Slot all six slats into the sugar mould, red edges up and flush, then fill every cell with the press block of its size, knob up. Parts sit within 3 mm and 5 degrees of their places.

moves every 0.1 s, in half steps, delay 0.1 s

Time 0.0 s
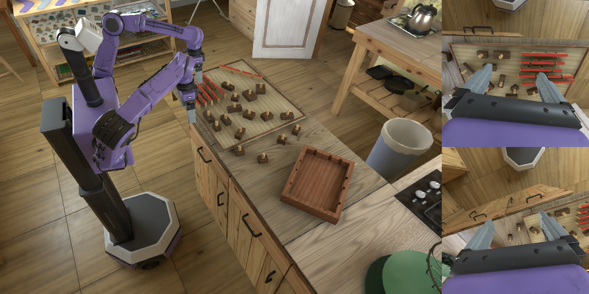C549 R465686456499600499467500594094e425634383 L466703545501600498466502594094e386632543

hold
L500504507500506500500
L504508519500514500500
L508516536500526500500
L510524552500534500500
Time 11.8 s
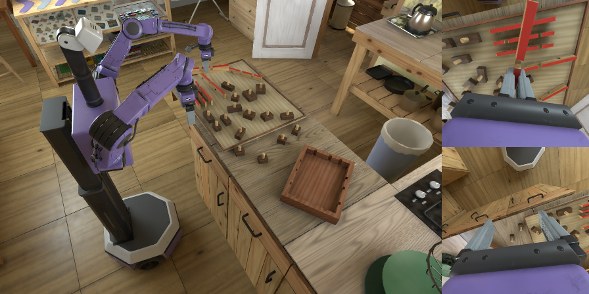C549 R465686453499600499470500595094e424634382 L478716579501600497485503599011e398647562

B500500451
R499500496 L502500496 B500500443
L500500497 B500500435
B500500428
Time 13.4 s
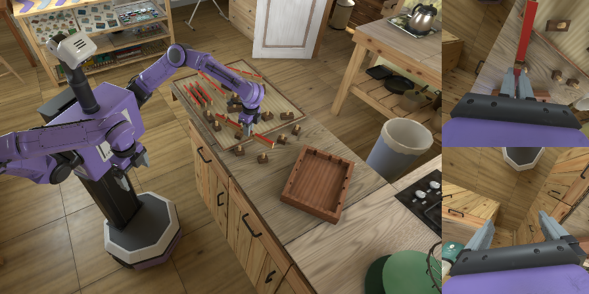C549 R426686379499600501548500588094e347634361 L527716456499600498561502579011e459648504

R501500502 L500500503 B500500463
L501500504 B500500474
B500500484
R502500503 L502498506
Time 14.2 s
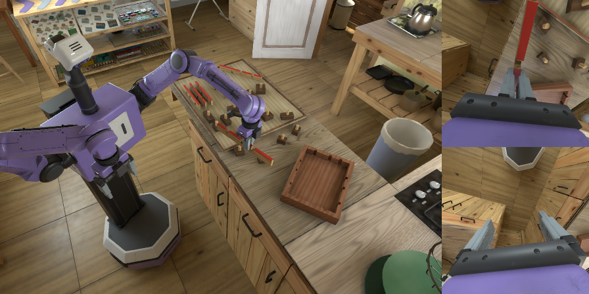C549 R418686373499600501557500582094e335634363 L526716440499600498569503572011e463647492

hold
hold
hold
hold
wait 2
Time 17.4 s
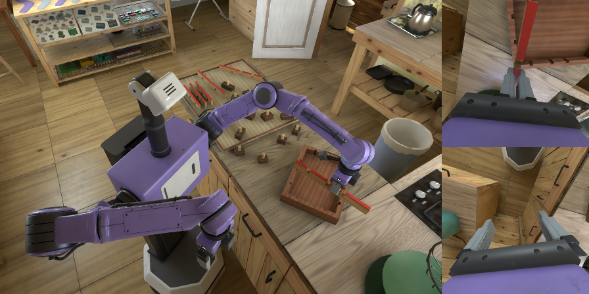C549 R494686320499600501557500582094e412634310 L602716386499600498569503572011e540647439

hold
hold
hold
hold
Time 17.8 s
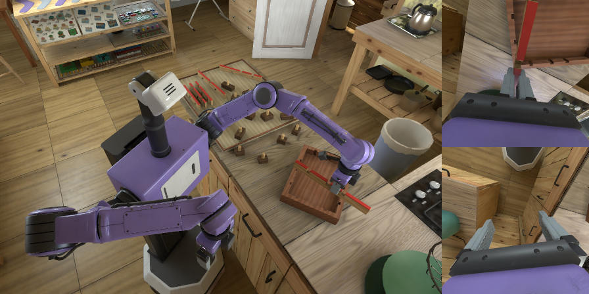C549 R494686320499600501557500582094e412634311 L602716386499600498569503572011e540647439

hold
hold
hold
hold
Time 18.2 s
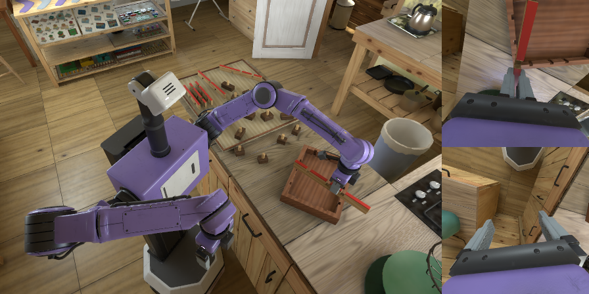C549 R494686320499600501557500582094e412634311 L602716387499600498569503572011e540647439

hold
L497500507500492500500
L498502514500484500500
L496504525500472500500
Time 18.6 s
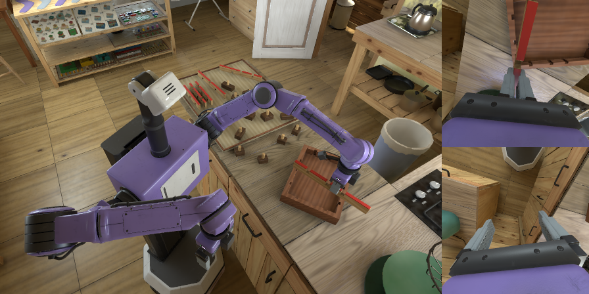C549 R494686320499600501557500582094e412634311 L602716387499600498569503573011e540647439

L495508531500464500500
L493506535500458500500
L494508536500456500500
L494504536500458500500
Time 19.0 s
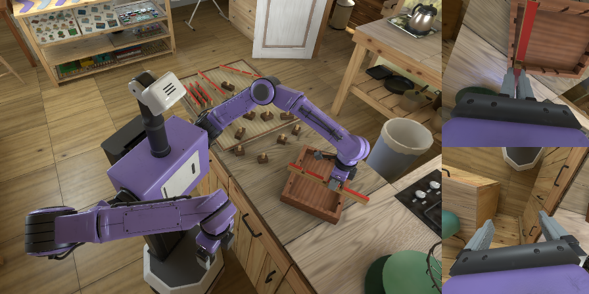C549 R494686320499600501557500582094e412634311 L601717392499600497551503586011e538645441

L493506535501458502500
L494504533501458502500
L494506533501456502500
L496506535500456500500
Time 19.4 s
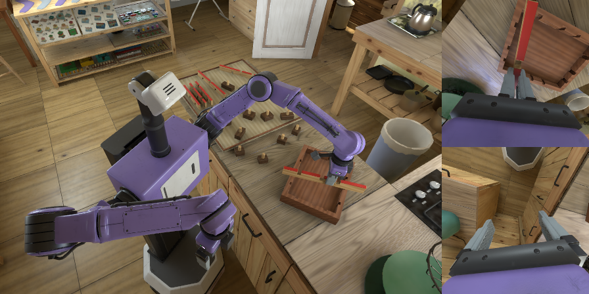C549 R494686320499600501557500582094e412634311 L599719397500600497527503596011e535642443

L496508535500458500500
L496508535500458500500
L494508536500458500500
L493506535500456500500e487488512
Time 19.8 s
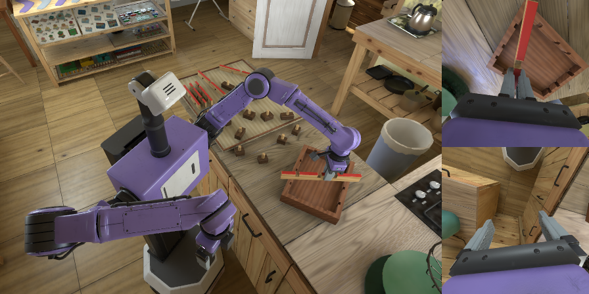C549 R494686320499600501557500582094e412634311 L599720402500600497505503600011e533640445

L493504532500458500500
L493504527500466500500
L495502521500474500500
L496502512
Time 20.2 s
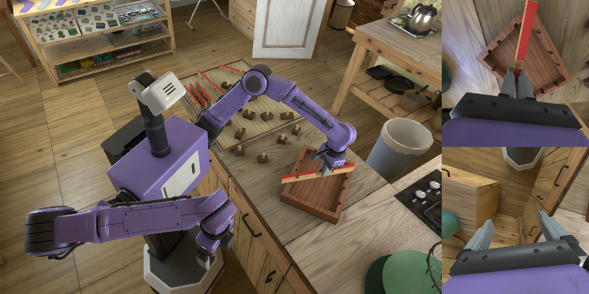C549 R494686320499600501557500582094e412634310 L598721407501600497480503598011e530638446

hold
L500500503500498500500
hold
hold
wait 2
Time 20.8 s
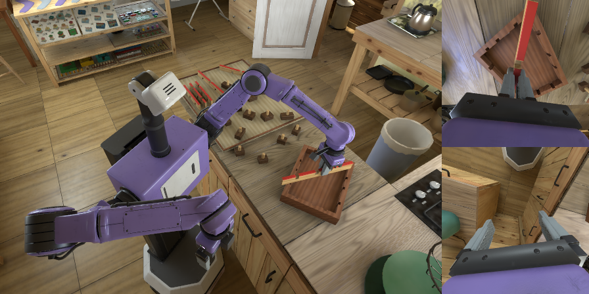C549 R494686320499600501557500582094e412634310 L597721409501600497473503596011e530637447

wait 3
L505506507500492500500
L509514513500482500500
L518524522500470500500
L524530530500462500500
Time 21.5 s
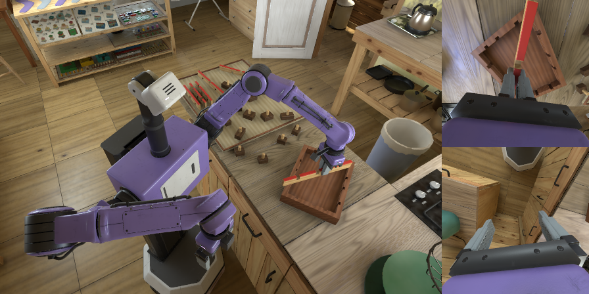C549 R494686320499600501557500582094e412634310 L598723410502600497467503594011e530637446

L526534536500458500500
L528536539500456500500
L528536539500456500500
L528534539500456500500
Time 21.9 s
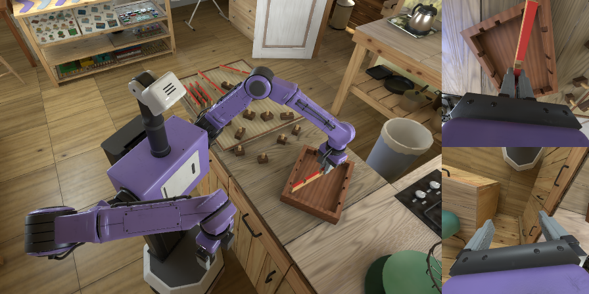C549 R494686320499600501557500582094e412634310 L603729415502600498445503583011e533639445

L527534537500456500500
L527534537500456500500
L527536537500454500500
L527534537499456498500
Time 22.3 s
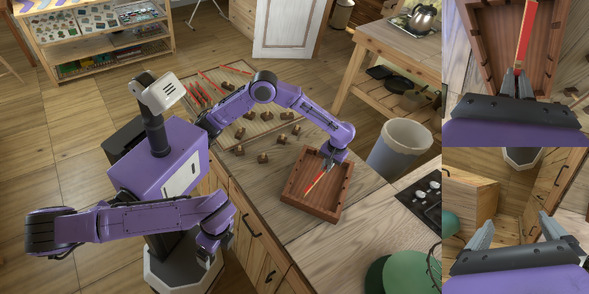C549 R494686320499600501557500582094e412634310 L608735421502600498425503566011e536643443

L525528531499464498500
L519520523500474500500
L511510512500484500500
hold
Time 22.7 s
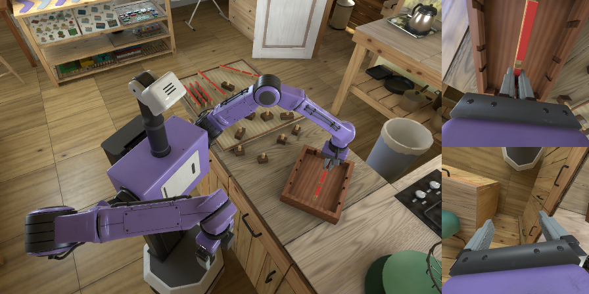C549 R494686320499600501557500582094e412634310 L613740426502600498413503549011e540646443

hold
hold
hold
hold
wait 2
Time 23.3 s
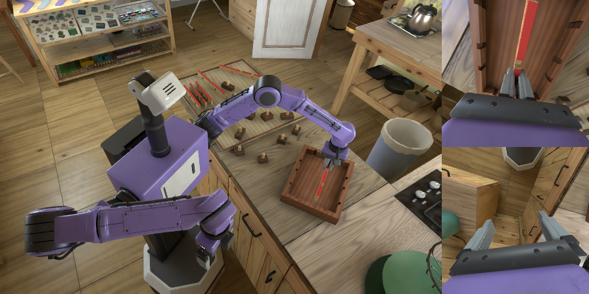C549 R494686320499600501557500582094e412634310 L613740426503600499412503547011e540647443

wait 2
L501514502
L502528503
L502538503
L503538500
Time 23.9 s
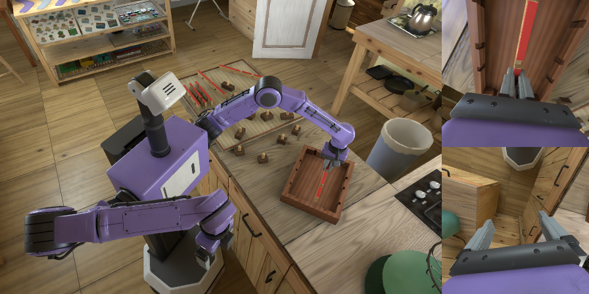C549 R494686320499600501557500582094e412634310 L614743427503600499412503547011e541648442

L503526500
L500514500
hold
hold
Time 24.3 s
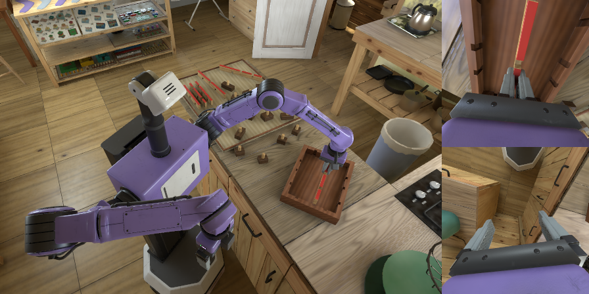C549 R494686320499600501557500582094e412634310 L614747427502600499412503547011e543650442

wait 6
L500504500
L502510499
L502514499
L502514499
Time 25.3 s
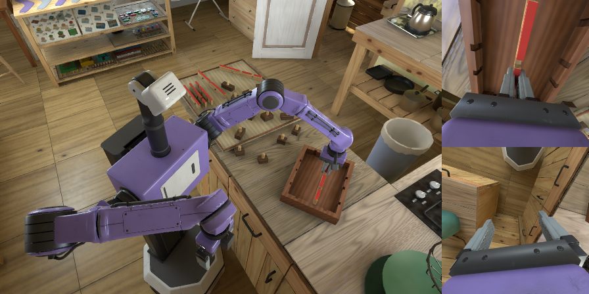C549 R494686320499600501557500582094e412634310 L614748427503600499412503547011e543650442

hold
hold
L497500500500500500500
hold
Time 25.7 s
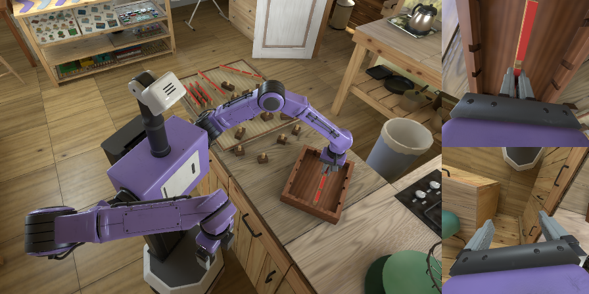C549 R494686320499600501557500582094e412634310 L614750427503600499412503547011e544651441

hold
L500500500
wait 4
L500502500
L500504500
hold
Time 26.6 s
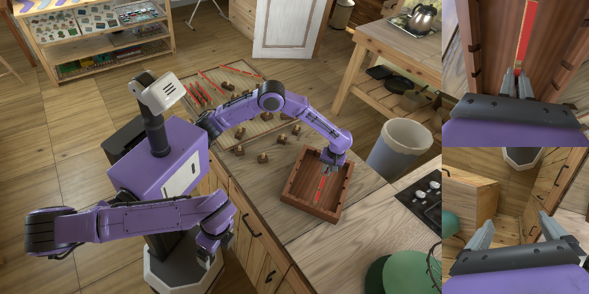C549 R494686320499600501557500582094e412634310 L614750426503600499412503547011e544651441

hold
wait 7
L498500501
hold
L498500501500502500500
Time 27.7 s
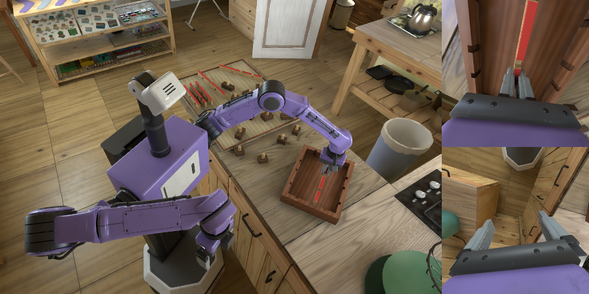C549 R494686320499600501557500582094e412634310 L614750426502600498411503546011e544652442

hold
hold
L500500500
hold
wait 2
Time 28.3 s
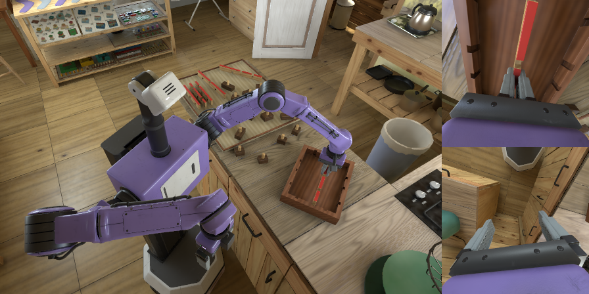C549 R494686320499600501557500582094e412634310 L614750427502600498412503547011e544652442

hold
hold
hold
hold
hold
L500500500
L500502500
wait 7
L500500500502500499500
hold
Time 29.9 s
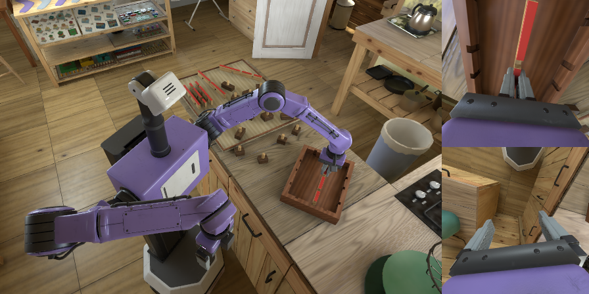C549 R494686320499600501557500582094e412634310 L614751427502600498412503547011e544652442

hold
L500500500
L500502500
hold
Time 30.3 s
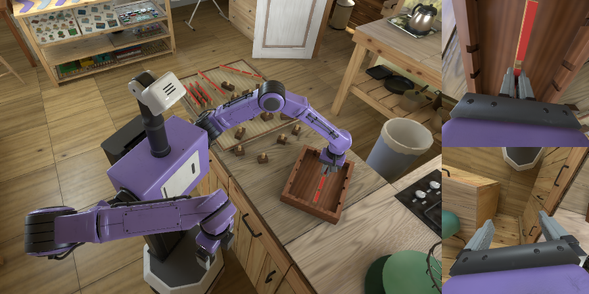C549 R494686320499600501557500582094e412634310 L614751427503600499412503547011e544652441

L499502498
L497502500
L497504500
hold
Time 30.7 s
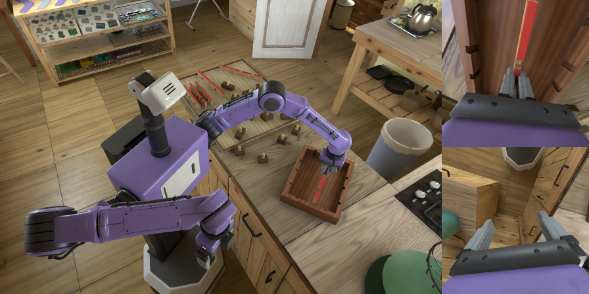C549 R494686320499600501557500582094e412634310 L614752427503600499412503547011e544652441

L501502502
hold
L500500500
hold
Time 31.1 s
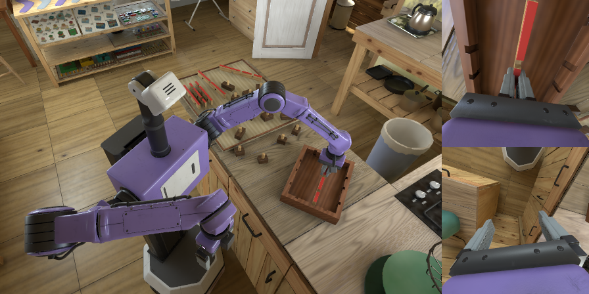C549 R494686320499600501557500582094e412634310 L614752427503600499412503547011e544652441

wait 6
L500502500
L500504500
L500508500
L500512500
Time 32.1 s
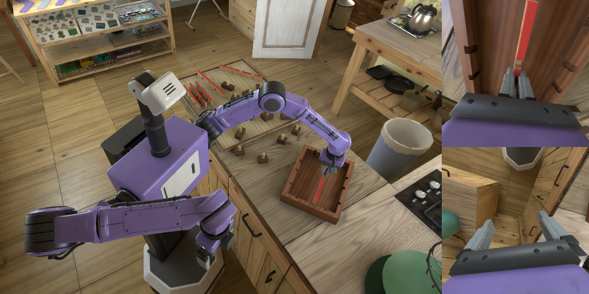C549 R494686320499600501557500582094e412634310 L614753427503600499412503547011e545652441

L500514500
L500514500
L500514500
L500514500
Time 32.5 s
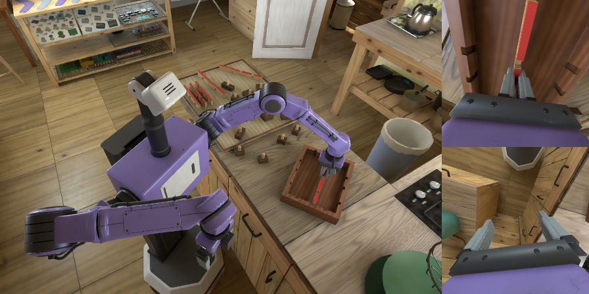C549 R494686320499600501557500582094e412634310 L614755427503600499412503547011e545653441

L500514500e506508505
L500514500e506508505
L500510500
L500508500
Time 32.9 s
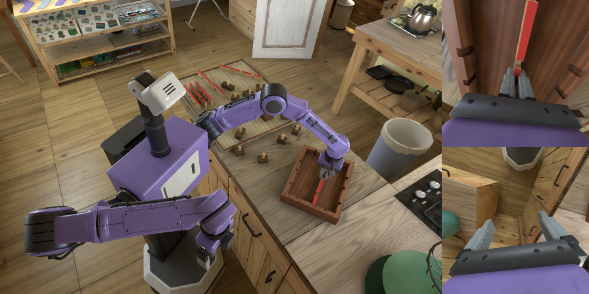C549 R494686320499600501557500582094e412634310 L614758427503600499412503547011e546655441

hold
hold
hold
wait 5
L500500500500500500519
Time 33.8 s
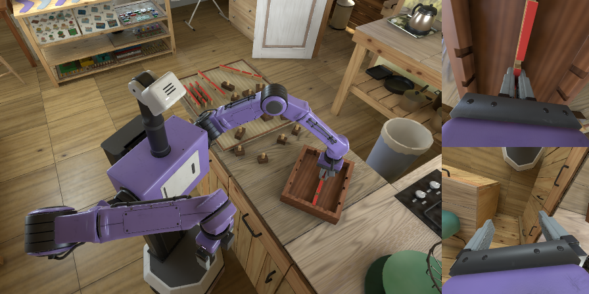C549 R494686320499600501557500582094e412634311 L614758427503600499412503547011e547655441

hold
hold
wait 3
L498478501
L498454501
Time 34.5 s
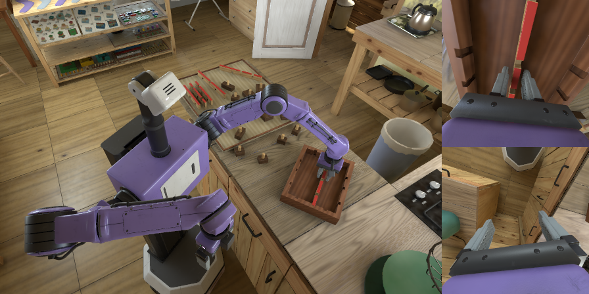C549 R494686320499600501557500582094e412634311 L614758427503600499412503547030e547655441

L497432500500510500500
L492424499500520500500
L487436499500534500500
L486454500500540500500
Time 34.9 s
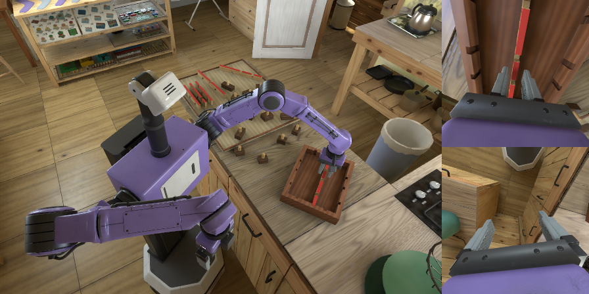C549 R494686320499600501557500582094e412634311 L613749427503600498414503551030e543651443

L485472503500546500500
L485480503500546500500
L485484503500546500500
L484484502501546502500
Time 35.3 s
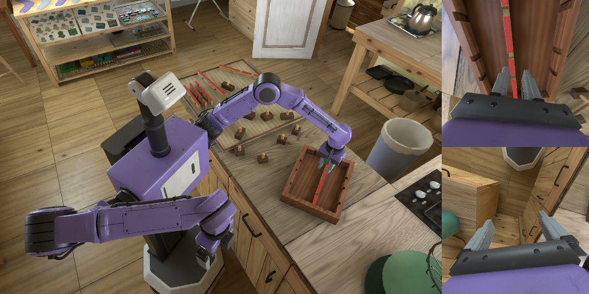C549 R494686320499600501557500582094e412634311 L610742427503600498430504571030e540646447

L484486502501546502500
L484484502500548500500e490492531
L484486502500548500500e490492534
L484486502500546500500
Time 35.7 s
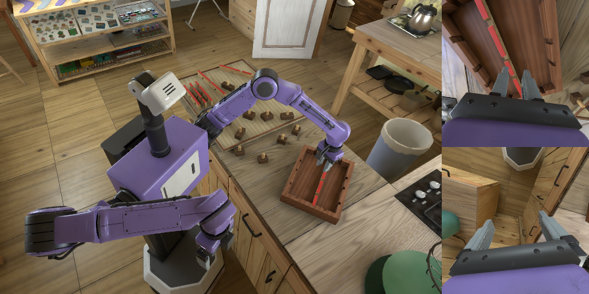C549 R494686320499600501557500582094e412634311 L607740428502600497452503588030e538645451

L482486503500546500500
L484486502500546500500
L484484502500546500500
L484484502500546500500
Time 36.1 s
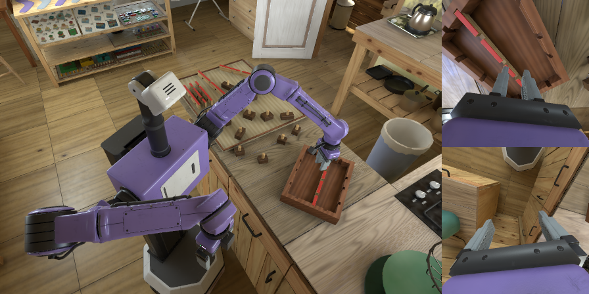C549 R494686320499600501557500582094e412634310 L604737429501600497479503598030e536643456

L484484502500546500500
L482486503500546500500
L484486502500546500500
L484486502503546500500
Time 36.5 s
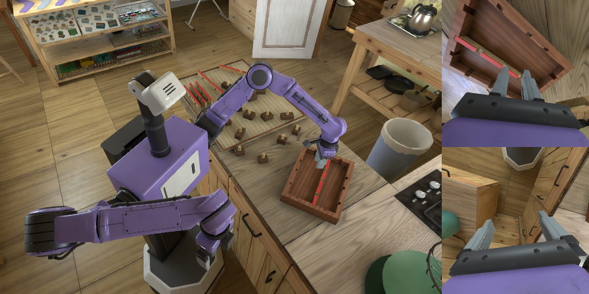C549 R494686320499600501557500582094e412634310 L602735430501600496503503600030e534642461

L484486502503548500500
L486486500500546500500e493504532
L487488499500538500500e495506531
L490492500500528500500e496506522
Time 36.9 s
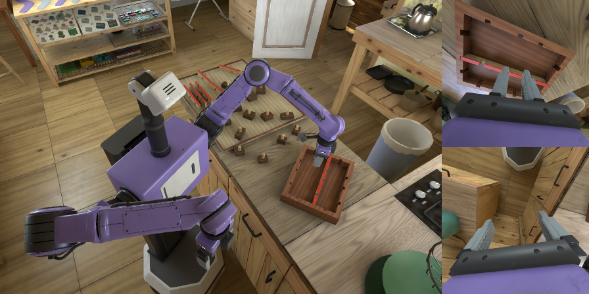C549 R494686320499600501557500582094e412634310 L599733431500600497531502595030e533642465

L494496502500516500500
L497498500
hold
hold
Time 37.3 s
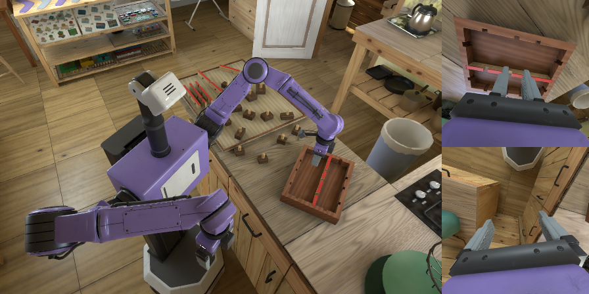C549 R494686320499600501557500582094e412634311 L598731432499600497546503589030e532643469

hold
hold
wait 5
B500500506
B500500517
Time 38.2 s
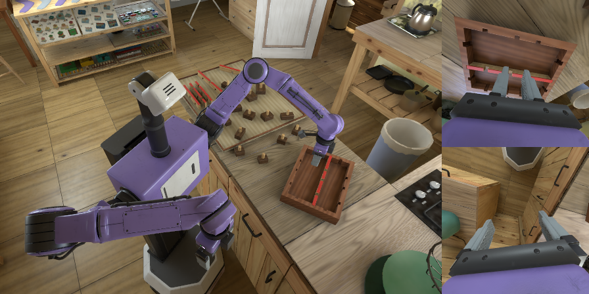C549 R494686320499600501557500582094e412634311 L598731431499600497546503589030e532643468

B500500531
R502500503 L501500504 B500500543
B500500554
L499500506 B500500564
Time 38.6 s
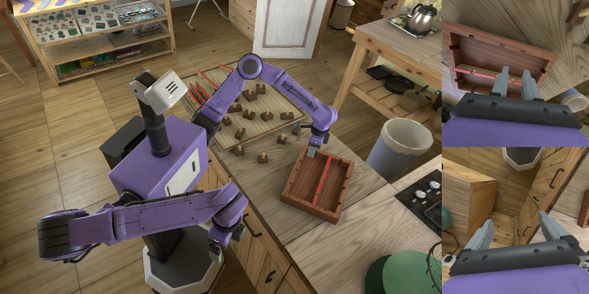C549 R502686326499600501549500587094e419634309 L595731447500600497537503593030e527643475

B500500571
L498500504 B500500576
B500500579
R500498503 B500500580
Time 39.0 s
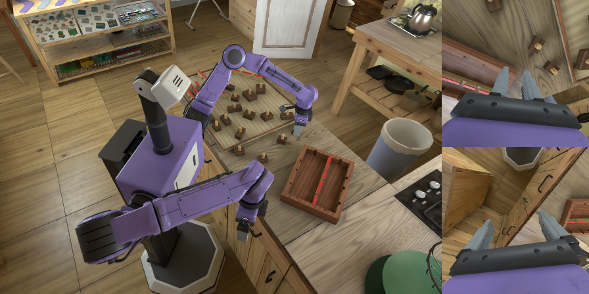C549 R518686341499600500530500595094e439634307 L583731479500600497517503598030e512643492

B500500578
B500500573
R499500498 B500500566
L500498497 B500500558
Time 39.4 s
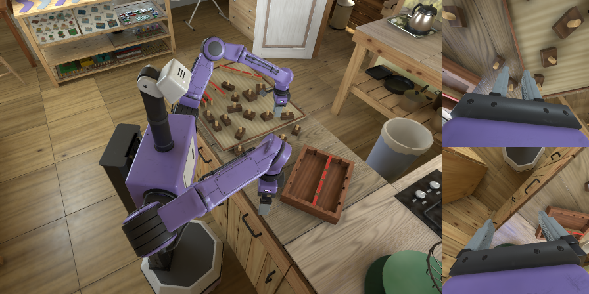C549 R531686361499600500509500600094e462634311 L564731510501600497495503600030e491643507

B500500548
B500500536
R500500497 L500500497 B500500522
L502500496 B500500509
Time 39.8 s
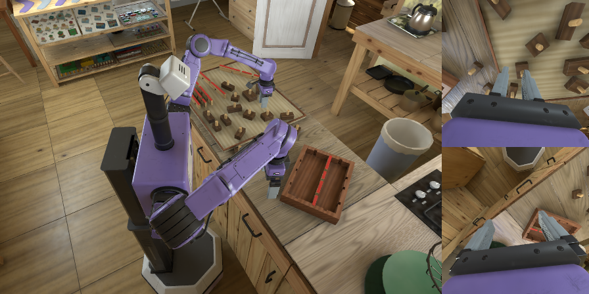C549 R536686373499600500496500600094e476634315 L550731525501600497483503598030e477643514

R499500496
L502498496
hold
L500500500
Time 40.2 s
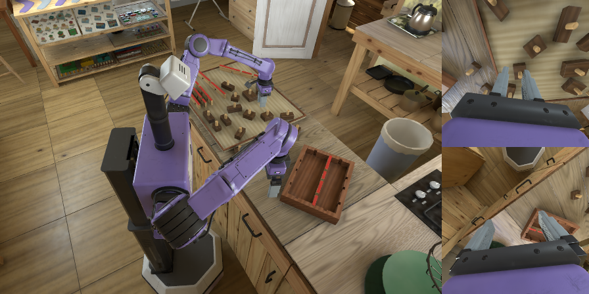C549 R536686374499600500495500600094e477634316 L550731525501600497482503598030e475643514

hold
R500500500
hold
hold
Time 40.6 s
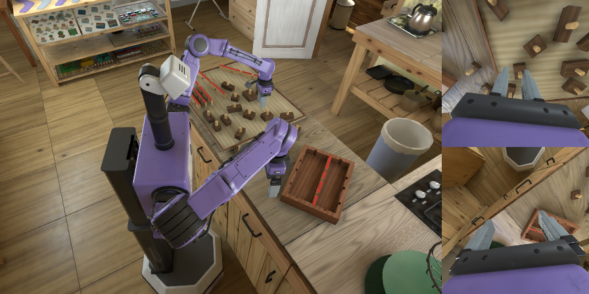C549 R536686374499600500495500600094e477634315 L550731525501600497482503598030e475643514

hold
hold
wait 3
L484500512500506500500
L464502526500514500500
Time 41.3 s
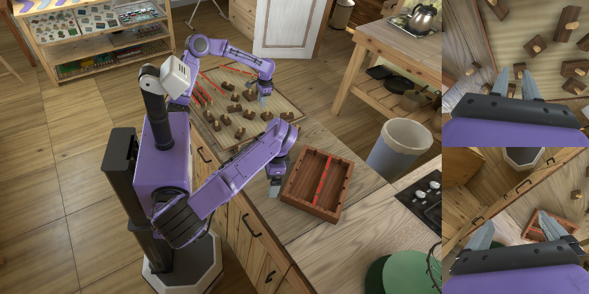C549 R536686374499600500495500600094e477634315 L550731525501600497482503598030e475643514

L438504544500526500500
L418508554500532500500e450476489
L405510560500538500500e475448441
L399510562500538500500e498436411
